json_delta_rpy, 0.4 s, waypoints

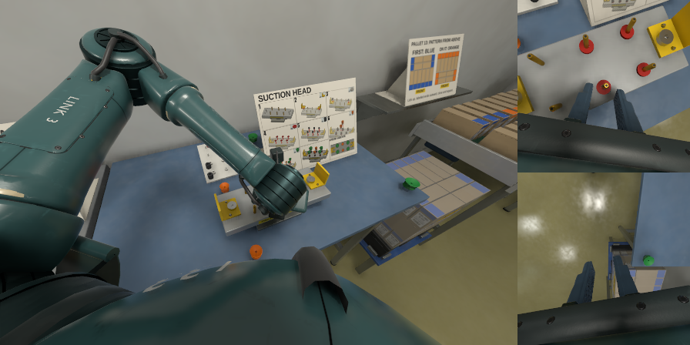R 391 -401 1162, 0 0 -100, 64 77 0, 29. L 377 36 954, 50 2 -86, 5 -100 0, 32. Base. Head 15 46. Camera 107 21 1339, 67 18 -72, 26 -97 0

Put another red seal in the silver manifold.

{"right": {"position": {"x": -0.2, "y": 0.1, "z": 0.5}}, "left": {"position": {"x": 0.0, "y": 38.5, "z": 47.2}, "rotation": {"roll": -0.2, "pitch": 0.4, "yaw": 2.5}, "grip": 0.34}}
